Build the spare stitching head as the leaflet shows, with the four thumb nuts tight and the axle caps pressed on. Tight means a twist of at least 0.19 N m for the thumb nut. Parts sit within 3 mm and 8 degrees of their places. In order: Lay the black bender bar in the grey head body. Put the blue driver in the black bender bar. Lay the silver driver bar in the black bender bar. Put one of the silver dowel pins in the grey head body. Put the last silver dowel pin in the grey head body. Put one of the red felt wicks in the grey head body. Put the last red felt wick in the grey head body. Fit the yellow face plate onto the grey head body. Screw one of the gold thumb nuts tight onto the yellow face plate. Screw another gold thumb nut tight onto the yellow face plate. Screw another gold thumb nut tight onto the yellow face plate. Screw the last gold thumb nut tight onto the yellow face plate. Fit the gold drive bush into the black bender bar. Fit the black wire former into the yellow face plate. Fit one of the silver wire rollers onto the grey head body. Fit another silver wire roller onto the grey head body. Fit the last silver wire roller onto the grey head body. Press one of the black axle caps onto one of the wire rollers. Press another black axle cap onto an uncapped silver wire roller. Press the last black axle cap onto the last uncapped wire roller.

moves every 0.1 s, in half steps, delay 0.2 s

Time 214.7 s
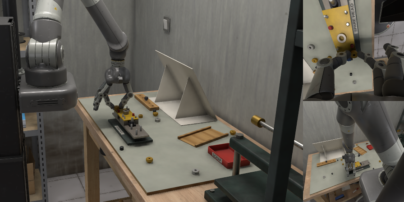C519 R465651680498600500401498490018t500480675i530595676m500522678r470595676e410503665

R502502501501520498500
R500502500501514498500m500489496
R500500497500512500500
R500500500500512500500
R500502500500514500500m500489496
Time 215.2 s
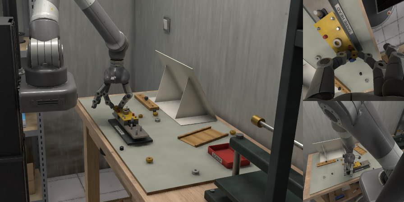C519 R465651680498600500402498518017t500481675i530595676m500521678r470595676e400509673

R501502498500514500500m500490497
R501500498500514500500
R498500499500514500500
R500502497500514500500m500489496
R501502498500514500500
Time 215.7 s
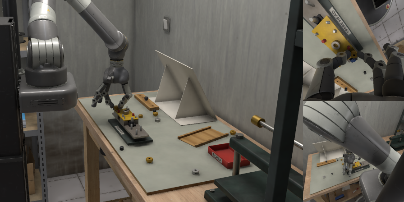C519 R465651680498600501405498531017t500480675i530595676m500521678r470595676e394516679

R500502497499514502500
R500502497500514500500m500490497
R500502497500512500500
R501500498500510500500
R501502498
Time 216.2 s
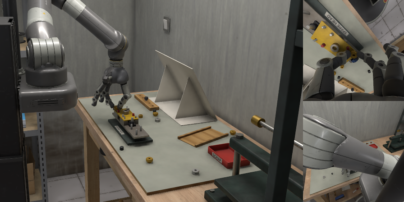C519 R465651680499600501411498545017t500480675i530595676m500520678r470595676e383530688

hold
hold
R500500500500500500500t500502499m500495498
Rt500499500m500499500
R501500498t500498500m500502500
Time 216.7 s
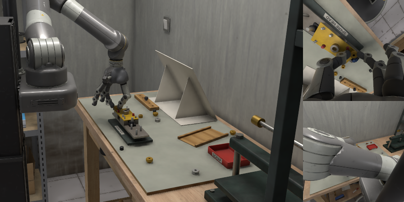C519 R465651680499600501412498547017t500480675i530595676m500520678r470595676e381533689

Rt500497500m500503500
Rt500496500m500504500
Rt500494500i500508496m500505500r500509496
Rt500495500i500517491r500519490
Ri500517490m500502500r500520488
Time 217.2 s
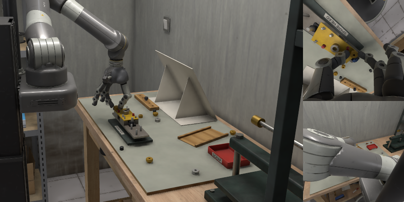C519 R465651680499600501412498547026t500475675i530597675m500525678r470597675e381533689

Ri500516489r500516489
Rt500498501i500514490r500512491
Rr500509493
Rt500499500i500506495
Rr500502498
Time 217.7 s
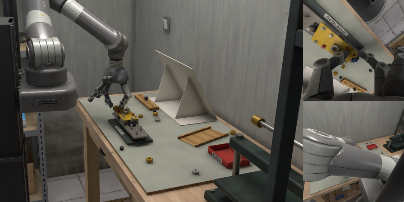C519 R465651680499600501412498547032t500471676i530621660m500527678r470621660e381533689

Ri500502498
Rr500501499
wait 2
R500500500500486500500i500503497
R502500501500462500500
R502500501500446500500
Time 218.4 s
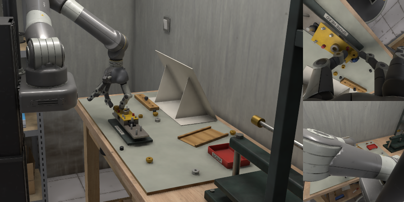C519 R465651680499600501410499543033t500471676i530622659m500527678r470625657e382532689

R502500501500440500500
R500500503500440500500i500504496
R502498501500442500500
R502498501500442500500
R502500501500442500500
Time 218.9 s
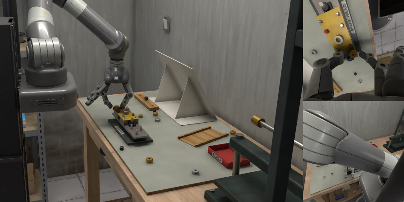C519 R464651680498600500401498488033t500471676i530622659m500527678r470625657e388524685

R500500500500442500500
R500500500500442500500
R500500500500442500500
R500498500500442500500
R500498500501442498500
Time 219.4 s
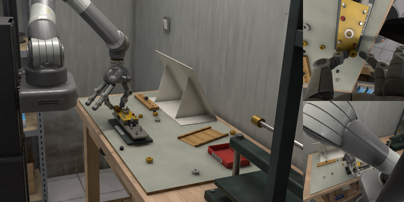C519 R463651679499600499423498436033t500471676i530622659m500527678r470625657e394516679

R500500500500440500500
R500500500500442500500
R503500500500442500500
R500500500500442500500
R500500500500442500500
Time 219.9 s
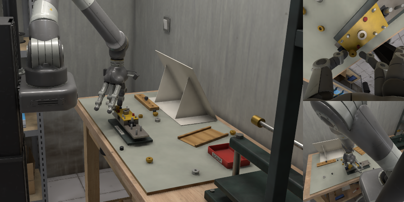C519 R463651678500600499472499404033t500471676i530622659m500527678r470625657e401509673

R498500499500442500500
R500498500500442500500
R501498498500442500500
R500500500500442500500
R500500500502442501500
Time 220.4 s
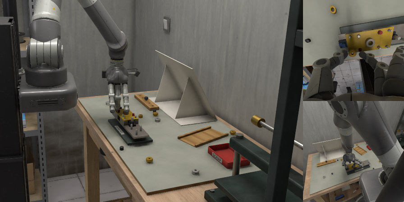C519 R464651676501600499529498404033t500471676i530622659m500528678r470625657e407504667

R500500500502442501500
R500500500500442500500
R498500499500442500500
R497500500500442500500
R500500500500442500500
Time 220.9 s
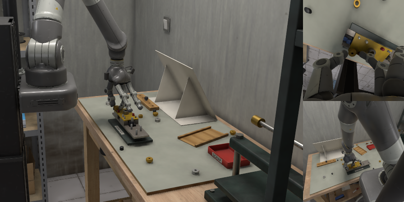C519 R465651676501600499573499432033t500471676i530622659m500528678r470625657e413502662

R500498500500442500500
R500498500500442500500
R498500499500442500500
R501500498500442500500
R501500498500442500500
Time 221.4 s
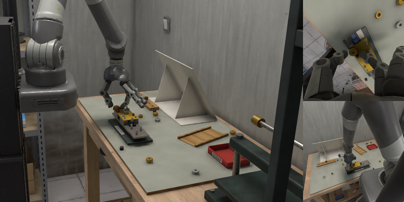C519 R467651676501600500599499489033t500471676i530622659m500527678r470625657e419499656

R500500500500442500500
R498500499500442500500
R498500499500442500500
R500500500500442500500
R500500500500442500500
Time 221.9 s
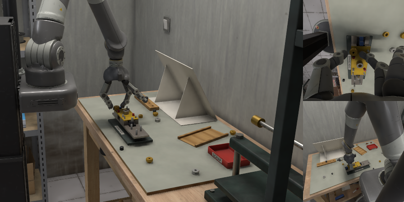C519 R468651677502600501589498545033t500471676i530622659m500527678r470625657e423497652

R500500500500442500500
R498498499500442500500
R500498500500442500500
R500500500500442500500
R501500498499442502500
